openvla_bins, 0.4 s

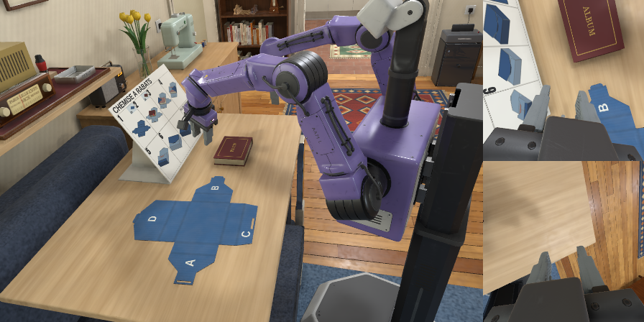R 133 -243 1356, 15 60 78, 28 -79 55, 41. L -125 -79 1143, -4 60 80, 76 53 -37, 41. Base. Camera 685, -7 -84 -54

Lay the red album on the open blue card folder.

102 182 93 140 122 119 79 133 124 177 144 191 192 79 128 128 128
